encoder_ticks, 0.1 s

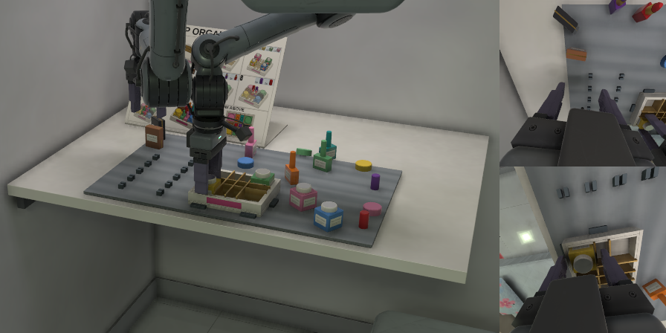R joints 50 -20 -112 67 -68 -31 115, 211 162 57, 0 0 -100, 89 -46 0, 66. L joints 8 1 4 91 3 -99 -45, 477 284 133, 0 0 -100, -61 -79 0, 66. Torso joints 585. Base. Camera -1319 312 767, 90 -14 -40, -14 -99 3
2617,1822,769,2805,1280,1692,3354,66,2137,2060,2092,3083,2086,920,1537,66,585,0,0,2048

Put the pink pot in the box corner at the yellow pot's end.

2619,1822,771,2809,1276,1691,3357,66,2138,2060,2092,3083,2086,920,1537,66,585,0,0,2048
